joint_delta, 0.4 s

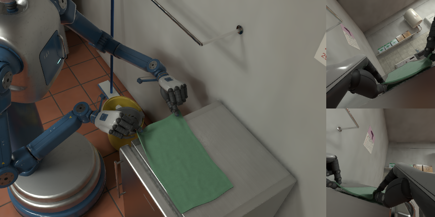R joints -6 21 -49 126 -82 -68 98, 575 -85 889, 88 0 -47, 43 -42 80, 0, tips 21 54 177, 25 73 178, 9 64 89, -15 61 80, -31 59 72. L joints 13 33 -26 107 93 -23 -50, 723 68 884, 45 -64 -62, -45 44 -78, 0, tips 22 -53 178, 24 -73 178, 9 -64 89, -15 -61 79, -31 -59 72. Torso joints 364. Camera 846 -1044 2176, -11 65 -75, 98 22 4

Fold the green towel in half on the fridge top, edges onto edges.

R492498492489481497516500t504529489i504471487m500500500r500500500l501499501 L479498514499526494463500t503469488i506529487m500500500r500500500l501500500
